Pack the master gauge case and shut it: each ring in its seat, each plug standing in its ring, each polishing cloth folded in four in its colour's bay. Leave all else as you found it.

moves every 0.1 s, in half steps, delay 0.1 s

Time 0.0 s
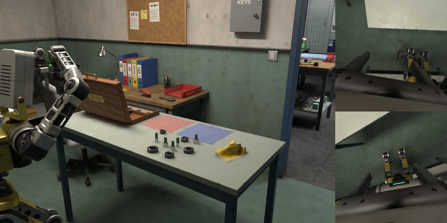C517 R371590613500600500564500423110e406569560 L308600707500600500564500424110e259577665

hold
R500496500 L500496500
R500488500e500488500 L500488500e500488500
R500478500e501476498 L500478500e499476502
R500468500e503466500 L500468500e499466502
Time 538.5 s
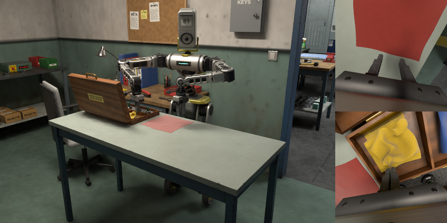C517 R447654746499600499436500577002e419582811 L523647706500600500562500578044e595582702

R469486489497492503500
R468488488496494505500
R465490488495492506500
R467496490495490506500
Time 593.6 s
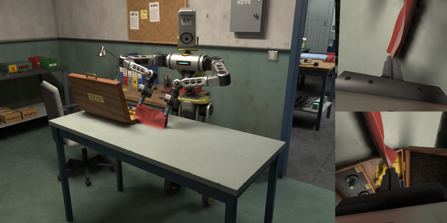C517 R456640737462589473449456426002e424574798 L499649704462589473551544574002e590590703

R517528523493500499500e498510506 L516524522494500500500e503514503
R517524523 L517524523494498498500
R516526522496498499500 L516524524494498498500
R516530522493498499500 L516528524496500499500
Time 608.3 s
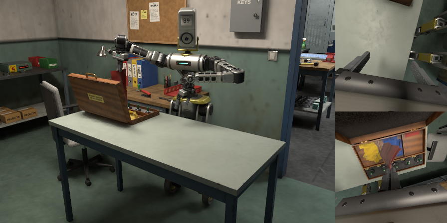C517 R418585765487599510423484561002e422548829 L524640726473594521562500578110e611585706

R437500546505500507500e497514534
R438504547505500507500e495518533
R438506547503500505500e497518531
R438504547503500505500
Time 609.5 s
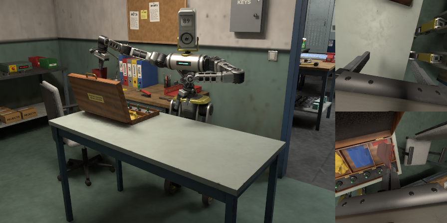C517 R375587798478596518425472559002e421558848 L524640726473594521562500578110e611585706

R441502547505500504500
R441502544505500504500
R439504543503500505500
R441508544503500505500
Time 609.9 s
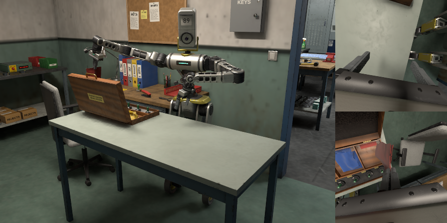C517 R362587808475595520426468559002e420559848 L524640726473594521562500578110e611585706

R448518539505500507500
R457524532505500507500
R470526522
R483522514502500504500
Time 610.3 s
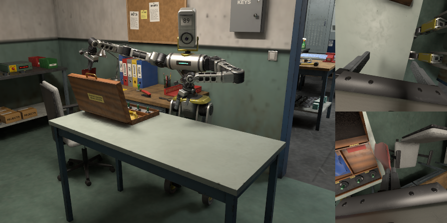C517 R351591816472593523427464558002e420560847 L524640726473594521562500578110e611585706

R492512506
hold
R500500500
hold
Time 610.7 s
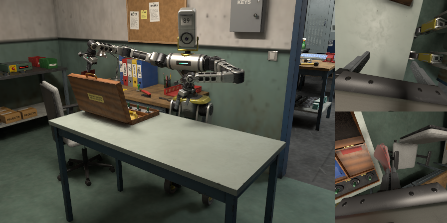C517 R350594817470593523427462557002e420561848 L524640726473594521562500578110e611585706

hold
hold
hold
hold
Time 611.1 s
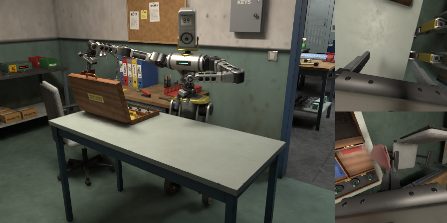C517 R349594817470593523427462557002e420561848 L524640726473594521562500578110e611585706

hold
hold
hold
hold
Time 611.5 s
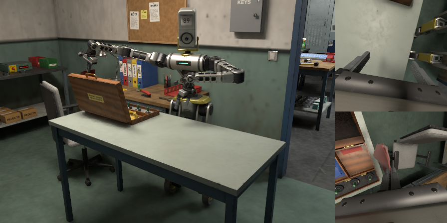C517 R350594817470593523427462557002e420561848 L524640726473594521562500578110e611585706

hold
hold
hold
hold
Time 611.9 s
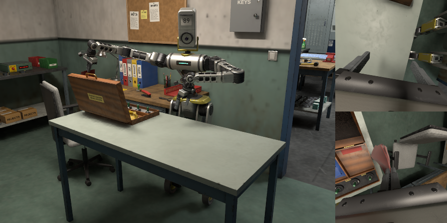C517 R350594817470593523427462557002e420561848 L524640726473594521562500578110e611585706

hold
hold
hold
R503510500
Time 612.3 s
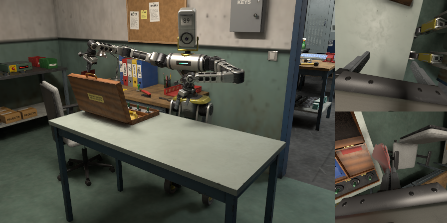C517 R350594817470593523427462557002e420561848 L524640726473594521562500578110e611585706

R504518498
R504526498
R507530498
R515530492
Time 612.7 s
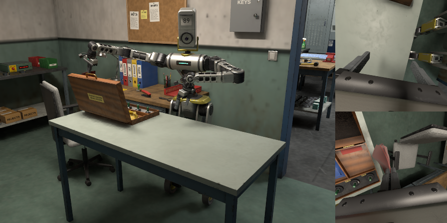C517 R350598817470593524427462557002e420564850 L524640726473594521562500578110e611585706

R522526484
R525518480
R528510477502502501500
R528506477
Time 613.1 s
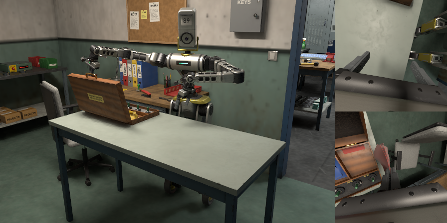C517 R355603813470592524428462558002e420566852 L524640726473594521562500578110e611585706

R528506477502500501500
R530508478
R530510478502500501500
R528514477
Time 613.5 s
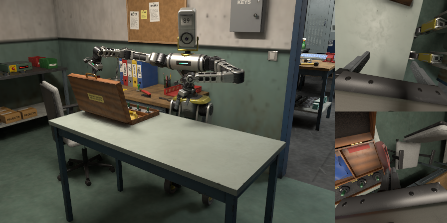C517 R362605808469592525428460557002e420567852 L524640726473594521562500578110e611585706

R527518478
R527520481500500500500
R528522482500500503500
R526522483
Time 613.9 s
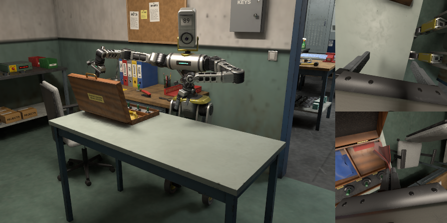C517 R368609804468591526429459557002e420568852 L524640726473594521562500578110e611585706

R524524481e500494494
R524522478
R524520478
R524524481
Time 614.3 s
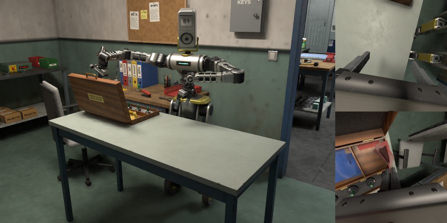C517 R373613800467591526429458557002e420567852 L524640726473594521562500578110e611585706

R523526480
R523526480
R524526481
R524524481
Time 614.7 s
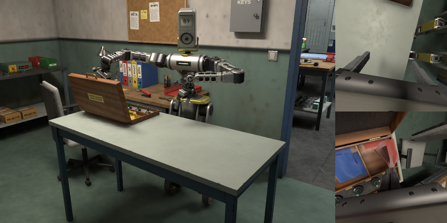C517 R378618796467591526429458557002e419567850 L524640726473594521562500578110e611585706

R524524481
R524522481500500497500
R523522480
R523522480498500499500
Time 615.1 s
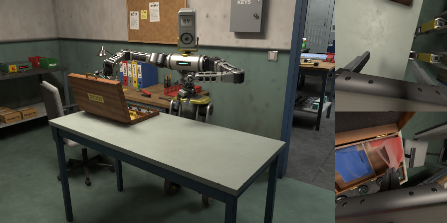C517 R384624791468591526429459557002e419567846 L524640726473594521562500578110e611585706

R524524481498500499500
R526524483497500497500
R524524481497500497500
R520522483497500497500
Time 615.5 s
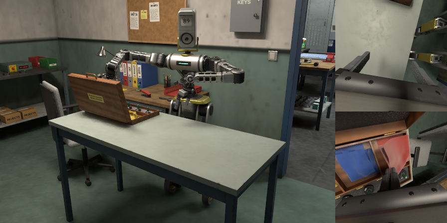C517 R389630787469592524428461558002e418567843 L524640726473594521562500578110e611585706

R517518483
R513514488498500499500
R509510492
R504506495
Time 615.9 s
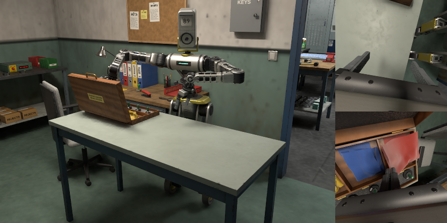C517 R393633784471593523428462558002e418567841 L524640726473594521562500578110e611585706

R501502498
hold
hold
hold
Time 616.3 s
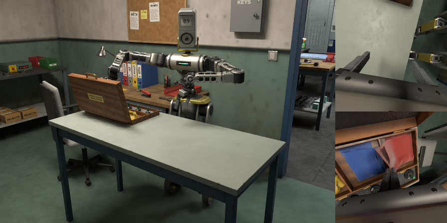C517 R393634783471593523428463558002e418567840 L524640726473594521562500578110e611585706

hold
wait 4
R501500498
R507502495500498497500
R511502494498498496500
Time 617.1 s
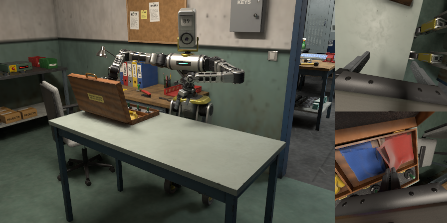C517 R393634783471593523428463558002e418567840 L524640726473594521562500578110e611585706

R512502492498500496500
R512502492498500496500
hold
R501500498
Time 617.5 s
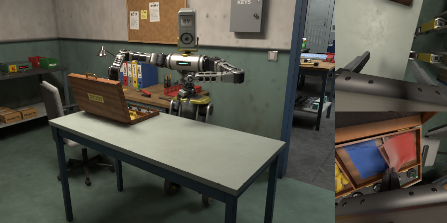C517 R396634781473594522426466558002e417567840 L524640726473594521562500578110e611585706

hold
hold
hold
R496504505495500496500
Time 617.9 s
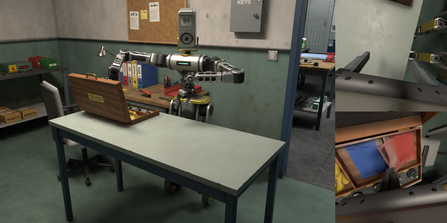C517 R396634781473594522426466558002e417567840 L524640726473594521562500578110e611585706

R491506508492500493500
R484510513491500489500
R481512516488500487500
R479512519486500485500
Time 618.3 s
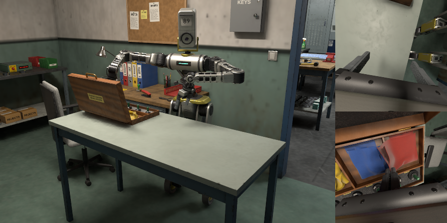C517 R393636784481597515424476560002e418569845 L524640726473594521562500578110e611585706

R479512519488500487500
R477514517488500487500
R477514517489500485500
R477514517489500485500
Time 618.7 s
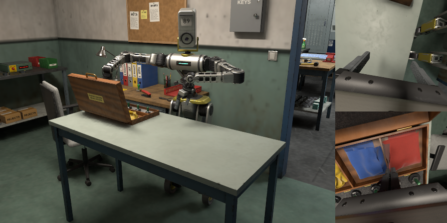C517 R388639787490599507422488562002e419572850 L524640726473594521562500578110e611585706

R477512517489500488500
R477510517489500488500
R477512517489500488500
R478512516489500488500
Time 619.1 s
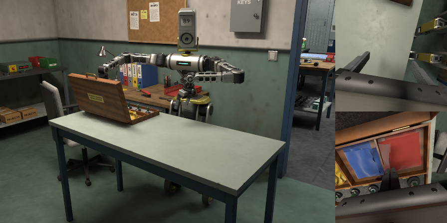C517 R383642792502600497422503562002e420574853 L524640726473594521562500578110e611585706

R480512517492500488500
R480514517492500488500
R478516516491500489500
R478516516491500489500
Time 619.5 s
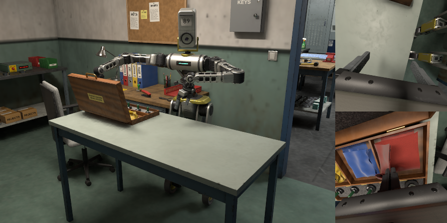C517 R378645795511599491422514561002e420575853 L524640726473594521562500578110e611585706

R478516516491500489500
R477518517492500491500
R479520519494500492500
R481522516494500492500
